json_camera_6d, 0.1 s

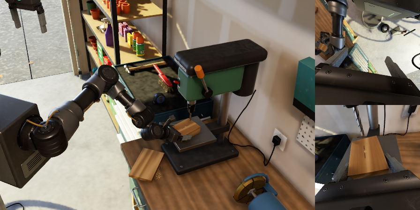R 118 131 1534, 69 5 72, 62 46 -63, 94. L -472 -291 1168, 0 81 58, -92 -22 31, 110. Camera 1187, 0 -81 -58
{"right": {"position": [0.118, 0.131, 1.534], "rotation": [0.359, -0.889, -0.286, 0.624, 0.456, -0.635], "gripper": 0.094}, "left": {"position": [-0.472, -0.291, 1.168], "rotation": [-0.383, 0.536, -0.752, -0.924, -0.225, 0.311], "gripper": 0.110}}

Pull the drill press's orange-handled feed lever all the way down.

{"right": {"position": [0.119, 0.130, 1.534], "rotation": [0.357, -0.889, -0.286, 0.624, 0.455, -0.635], "gripper": 0.054}, "left": {"position": [-0.472, -0.291, 1.168], "rotation": [-0.383, 0.536, -0.752, -0.924, -0.224, 0.311], "gripper": 0.110}}
